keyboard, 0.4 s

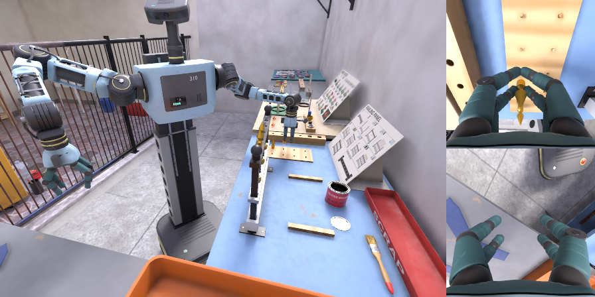R -469 396 532, 0 100 0, 93 0 37, 59, tips 19 -38 131, 19 37 131, -19 37 131, -19 -37 131. L 352 537 1106, 0 100 0, -26 0 -97, 0, tips 18 6 130, 19 -6 131, -19 -11 131, -19 12 131. Base. Camera 618, -1 47 88, 100 3 0

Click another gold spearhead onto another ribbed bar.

L> a18 r57 s36
